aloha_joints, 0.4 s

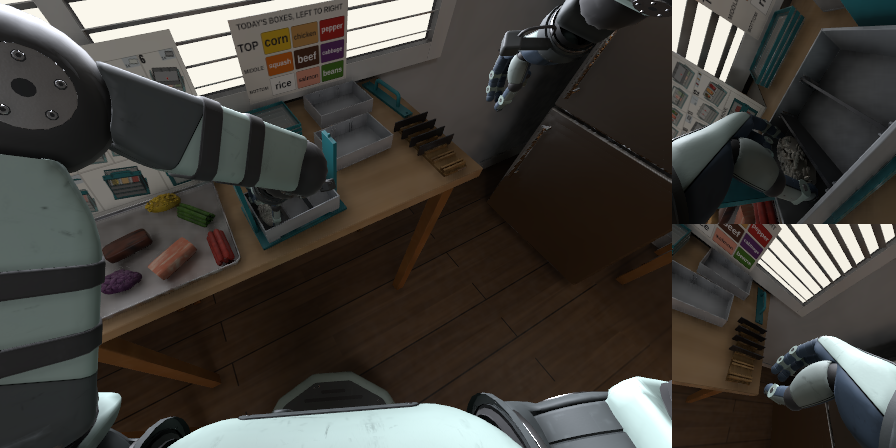R joints 166 26 16 96 37 -28 -25, 542 -303 236, 0 0 -100, 99 -10 0, 13, tips 13 27 104, 20 52 105, 5 52 106, -8 34 56. L joints 137 -5 43 107 63 -10 32, 492 112 36, -9 16 -98, -88 -48 0, 46, tips 12 1 105, 12 -76 105, 5 -38 53, -8 -36 47. Torso joints 640. Base. Head -4 55. Camera 126 -6 502, 57 -4 -82, -7 -100 0
[2.390, -0.085, 0.742, 1.871, 1.099, -0.170, 0.560, 0.57, 0.012, 0.001, 0.105, 0.012, -0.076, 0.105, 0.005, -0.038, 0.053, -0.008, -0.036, 0.047, 2.897, 0.451, 0.276, 1.671, 0.643, -0.487, -0.438, 0.16, 0.013, 0.027, 0.104, 0.020, 0.052, 0.105, 0.005, 0.052, 0.106, -0.008, 0.034, 0.056, 0.640, 0.000, 0.000, 0.000, -0.065, 0.965]

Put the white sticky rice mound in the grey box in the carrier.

[2.367, -0.092, 0.732, 1.871, 1.092, -0.149, 0.574, 0.39, 0.012, -0.002, 0.105, 0.013, -0.072, 0.106, 0.005, -0.038, 0.053, -0.008, -0.036, 0.047, 2.897, 0.451, 0.276, 1.671, 0.643, -0.487, -0.438, 0.16, 0.012, 0.026, 0.104, 0.020, 0.051, 0.106, 0.005, 0.052, 0.106, -0.008, 0.034, 0.056, 0.640, 0.000, 0.000, 0.000, -0.065, 0.965]
